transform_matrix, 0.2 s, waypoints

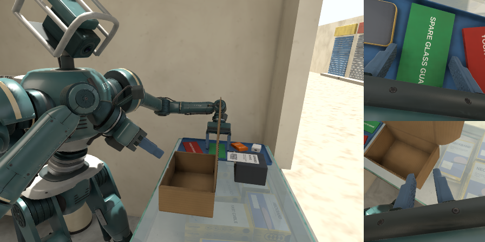R 403 -54 229, 37 65 -67, 87 -50 0, 30. L 370 497 21, 21 -53 -82, -93 -36 0, 86. Base. Camera 710 -472 466, -46 83 -30, 87 49 3
right matrix: 0.329 0.868 0.372 0.403 0.578 -0.497 0.647 -0.054 0.746 0.002 -0.665 0.229; gripper: 0.030
left matrix: 0.297 -0.932 0.208 0.370 -0.765 -0.362 -0.533 0.497 0.572 -0.001 -0.820 0.021; gripper: 0.086
base: 0.000 0.000 0.000

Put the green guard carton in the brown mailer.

right matrix: 0.329 0.868 0.372 0.403 0.578 -0.497 0.647 -0.054 0.746 0.002 -0.666 0.229
left matrix: 0.296 -0.932 0.209 0.370 -0.764 -0.363 -0.534 0.497 0.573 -0.002 -0.819 0.021; gripper: 0.065
